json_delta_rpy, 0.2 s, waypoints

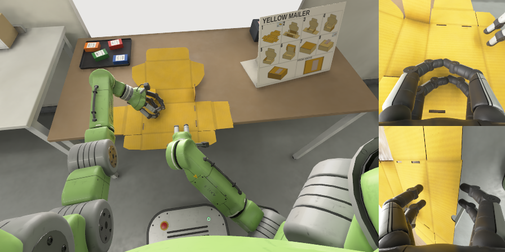R 422 -24 750, 57 -3 -82, -82 4 -57, 72, tips 18 -44 147, 18 44 147, -18 44 147, -18 -44 147. L 581 55 764, -4 -70 -71, -100 5 1, 0, tips 19 7 142, 18 -3 141, -18 7 134, -18 18 140. Base. Camera 94 -9 1432, 49 -7 -87, -13 -99 0

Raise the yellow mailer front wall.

{"right": {"position": {"x": 1.0, "y": 0.0, "z": -0.7}, "rotation": {"roll": 0.0, "pitch": 0.1, "yaw": 0.0}, "grip": 0.58, "thumb": {"thumb_x": 0.0, "thumb_y": -0.4, "thumb_z": 0.0}, "index": {"index_x": 0.0, "index_y": 0.1, "index_z": 0.1}, "middle": {"middle_x": 0.0, "middle_y": 0.6, "middle_z": -0.2}, "ring": {"ring_x": 0.0, "ring_y": -0.4, "ring_z": 0.0}}, "left": {"position": {"x": -1.1, "y": -0.3, "z": -10.7}, "rotation": {"roll": -0.1, "pitch": -0.6, "yaw": -0.2}, "grip": 0.16, "thumb": {"thumb_x": 0.0, "thumb_y": 11.0, "thumb_z": 4.1}, "index": {"index_x": 0.0, "index_y": -15.0, "index_z": 6.1}, "middle": {"middle_x": 0.0, "middle_y": -33.9, "middle_z": 14.3}, "ring": {"ring_x": 0.0, "ring_y": -1.8, "ring_z": 7.5}}}
